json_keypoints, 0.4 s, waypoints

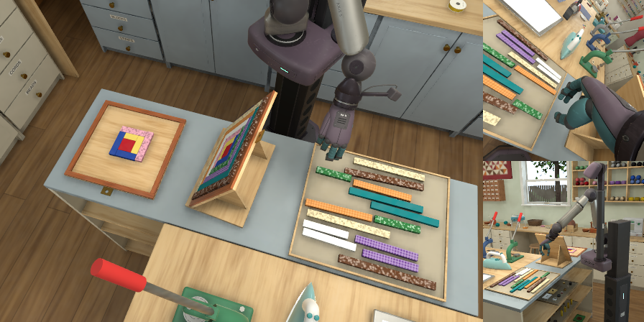R 303 385 1056, -2 -4 -100, 88 47 -4, 28, tips 15 26 124, 24 68 125, 6 68 125, -10 40 66, -22 39 60. Base. Camera 819 525 1894, -33 -31 -89, -70 72 1
{"arm": {"points": [305.5, 389.4, 1176.2, 281.7, 373.5, 1057.3, 323.6, 395.9, 1055.4], "thumb": [15.3, 25.6, 124.3], "index": [23.8, 68.1, 125.5], "middle": [6.2, 68.3, 125.1], "ring": [-9.8, 40.3, 66.1], "little": [-21.6, 38.6, 59.9]}, "base": [0.0, 0.0, 0.000]}

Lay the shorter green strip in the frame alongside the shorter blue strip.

{"arm": {"points": [274.9, 416.2, 1049.8, 253.8, 405.2, 929.8, 296.6, 426.3, 929.9], "thumb": [14.6, 26.4, 124.3], "index": [23.7, 68.0, 125.5], "middle": [6.1, 68.9, 125.1], "ring": [-9.9, 40.3, 65.5], "little": [-21.4, 38.6, 59.9]}, "base": [-0.1, 0.3, 0.000]}
